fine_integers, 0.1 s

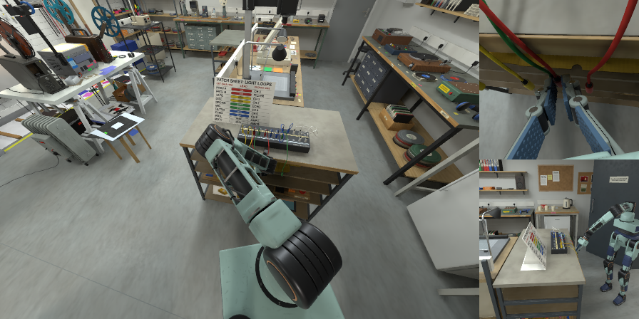R 601 -93 770, 59 -2 -81, -4 -100 0, 10. Base. Camera -3 122 1594, 64 -10 -76, -16 -99 0
60061,-9328,77025,29814,-549,9680,1048,0,0,0

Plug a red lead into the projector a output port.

59369,-8537,79257,28733,-3449,10074,0,4,-23,2
